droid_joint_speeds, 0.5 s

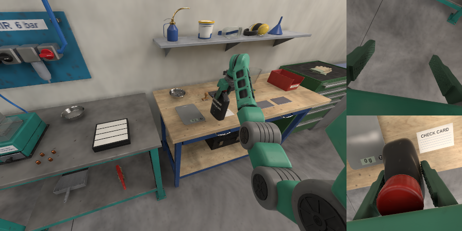R joints 70 38 46 32 139 129 -67, 257 -860 1097, 17 -18 -97, -73 -68 0, 57. L joints -42 -52 56 89 138 82 -13, 343 25 815, 50 -5 -87, -51 -83 -25, 104. Torso joints 319. Base. Head -65 40. Camera 235 -77 1552, 32 -70 -64, -91 -42 0

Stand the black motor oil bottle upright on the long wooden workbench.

[-0.03, 0.31, -0.42, -0.14, 0.21, -0.38, 0.23, 0.54, -0.01, 0.00, 0.00, 0.00, 0.00, 0.00, 0.00, 0.00, 0.000, 0.000, 0.000, 0.000, 0.00, 0.00]
